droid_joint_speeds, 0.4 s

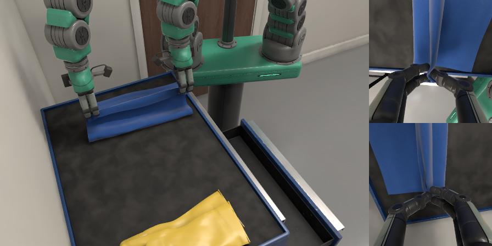R joints 28 7 7 20 -10 25 -47, 509 -524 1037, 11 3 -99, 96 26 11, 0, tips 0 -6 142, 12 6 144, -12 7 144. L joints -44 10 -7 16 6 27 66, 435 -253 1032, 10 3 -99, -96 -26 -11, 0, tips 0 7 141, 12 -9 144, -12 -9 144. Camera 1219 -329 1689, -69 7 -72, 12 99 -2

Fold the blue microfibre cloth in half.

[0.13, -0.03, 0.06, 0.10, -0.09, -0.10, -0.06, 1.00, 0.000, 0.000, 0.000, 0.000, 0.000, 0.000, 0.000, 0.000, 0.000, -0.09, -0.02, -0.07, 0.07, 0.09, -0.08, 0.11, 1.00, 0.000, -0.003, 0.000, 0.000, 0.000, 0.000, 0.000, 0.000, 0.000]
